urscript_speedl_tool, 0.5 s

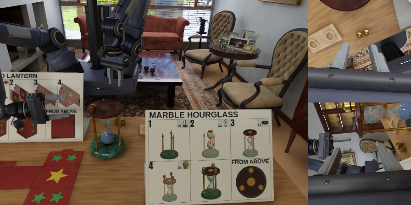R -330 421 752, 96 0 28, -1 100 0, 70. L -151 366 876, 0 100 0, -89 0 46, 38. Base. Camera 615, 2 46 89, 100 -3 0

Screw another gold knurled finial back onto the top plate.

speedl(in_tool([0.000, 0.000, 0.000, 0.00, 0.00, 0.00]), a=5) # right
rq_move(93) # right
speedl(in_tool([-0.068, 0.006, 0.055, 0.00, 0.01, -1.37]), a=5) # left
rq_move(168) # left
set_base([0.000, 0.000, 0.000])
